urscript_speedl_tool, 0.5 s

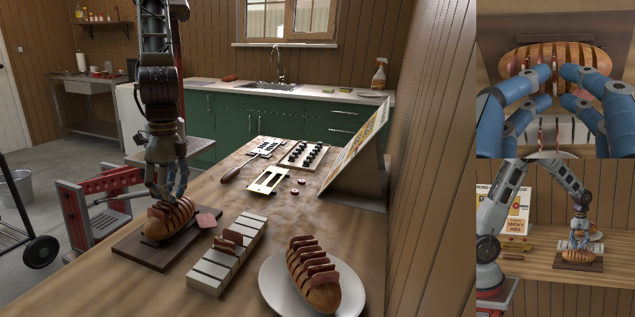R -162 336 612, 0 100 0, 45 0 89, 8, tips 18 -12 147, 18 12 147, -18 12 147, -18 -12 147. Camera 446, 0 37 93, 100 -1 0

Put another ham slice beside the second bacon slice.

speedl(in_tool([-0.002, 0.000, -0.023, 0.00, 0.00, 0.00]), a=5)
rq_move(238)
set_thumb([0.000, 0.000, 0.000])
set_index([0.000, 0.000, 0.000])
set_middle([0.000, 0.000, 0.000])
set_ring([0.000, 0.000, 0.000])
